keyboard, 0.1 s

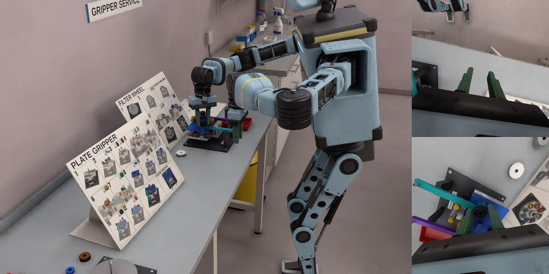R -22 717 1600, 0 100 -1, -94 0 -34, 33. L 106 655 1320, 0 100 0, -33 0 -94, 33. Base. Camera 828, -1 44 90, 100 1 0

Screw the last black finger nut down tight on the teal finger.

R> q12
